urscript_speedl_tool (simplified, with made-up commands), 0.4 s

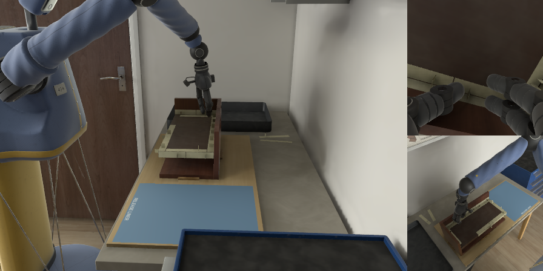R 14 466 1603, 13 99 9, -22 -6 97, 27, tips 0 -25 176, 15 24 178, -15 24 178. Base. Camera 649, 0 34 94, 100 0 0

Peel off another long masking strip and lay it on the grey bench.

speedl(in_tool([-0.003, -0.004, 0.013, 0.00, 0.00, 0.00]), a=5)
rq_move(222)
set_thumb([0.000, 0.011, 0.000])
set_index([0.000, -0.010, 0.000])
set_middle([0.000, -0.013, 0.000])
set_base([0.000, 0.000, 0.000])
